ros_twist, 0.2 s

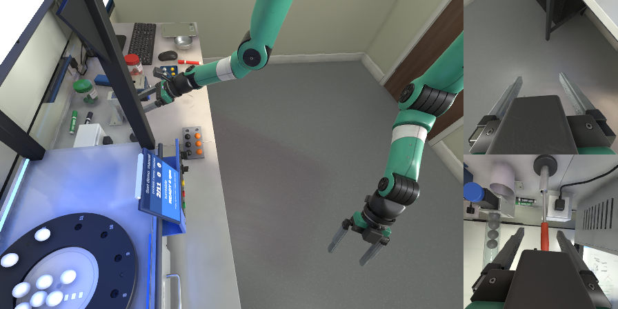R 137 -617 182, 48 -77 -43, 85 53 0, 70. L 330 200 108, 48 0 -88, 0 -100 0, 80. Base. Camera 566 -114 760, -53 -15 -83, -37 93 7

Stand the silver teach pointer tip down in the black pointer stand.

right_twist: {linear: {x: -0.084, y: 0.135, z: 0.074}, angular: {x: 0.00, y: 0.00, z: 0.00}}
right_gripper: {position: 0.070}
left_twist: {linear: {x: 0.000, y: 0.000, z: 0.000}, angular: {x: 0.00, y: 0.00, z: 0.00}}
left_gripper: {position: 0.080}
cmd_vel: {linear: {x: 0.000, y: 0.000}, angular: {z: 0.00}}
